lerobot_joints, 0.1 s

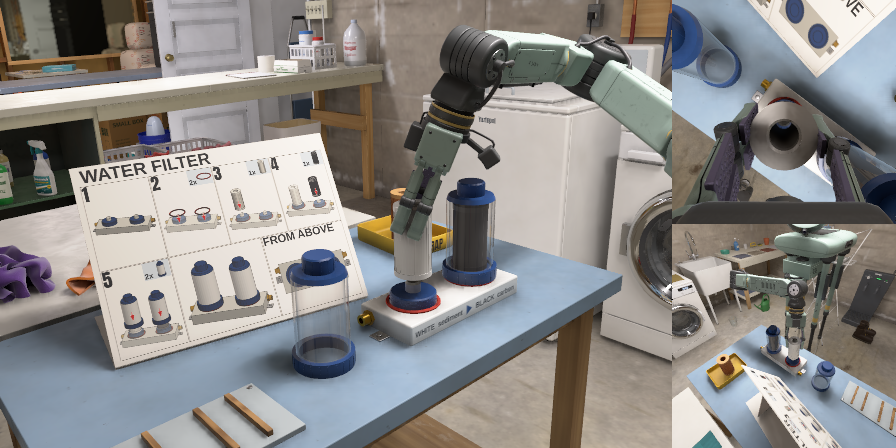R joints 33 107 -69 127 -81 86 -118, 573 252 972, 28 21 -94, 59 -81 0, 54. Torso joints 617. Camera -40 890 1264, 74 -59 -32, -64 -77 -5
{"j1.pos": 32.7, "j2.pos": 107.4, "j3.pos": -69.1, "j4.pos": 127.3, "j5.pos": -81.5, "j6.pos": 85.7, "j7.pos": -117.5, "grip.pos": 45, "t1.pos": 616.5}

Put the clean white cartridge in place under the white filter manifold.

{"j1.pos": 32.7, "j2.pos": 107.0, "j3.pos": -69.4, "j4.pos": 127.5, "j5.pos": -82.0, "j6.pos": 85.7, "j7.pos": -117.3, "grip.pos": 37, "t1.pos": 616.7}
